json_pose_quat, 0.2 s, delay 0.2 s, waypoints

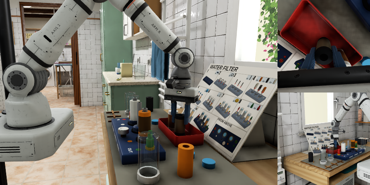R 605 -21 72, 0 0 -100, -85 53 0, 35. Base. Camera 422 -761 309, 4 98 -18, 100 -4 0
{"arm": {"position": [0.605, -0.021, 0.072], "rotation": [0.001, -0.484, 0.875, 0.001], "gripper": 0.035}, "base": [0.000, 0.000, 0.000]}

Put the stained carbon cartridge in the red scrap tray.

{"arm": {"position": [0.604, -0.021, 0.070], "rotation": [0.000, -0.482, 0.876, 0.000], "gripper": 0.026}, "base": [0.001, 0.000, 0.000]}
